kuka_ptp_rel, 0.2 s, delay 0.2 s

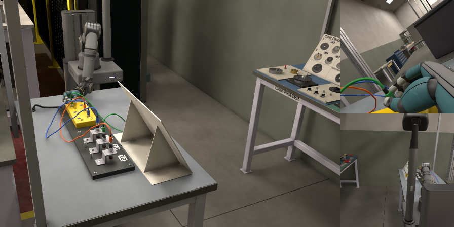R joints 6 54 -12 112 30 -72 82, 566 -227 960, 99 -10 -9, -9 -99 12, 7, tips 15 29 104, 18 50 105, 3 48 105. Torso joints 589. Base. Camera 2237 -547 1702, -80 42 -43, 45 89 5

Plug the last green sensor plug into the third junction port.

PTP_REL {A1 -0.01, A2 -0.01, A3 0.00, A4 0.09, A5 -0.01, A6 -0.06, A7 0.04}
GRIP(0.0)
SET_thumb({thumb_x 0.0, thumb_y -0.1, thumb_z 1.1})
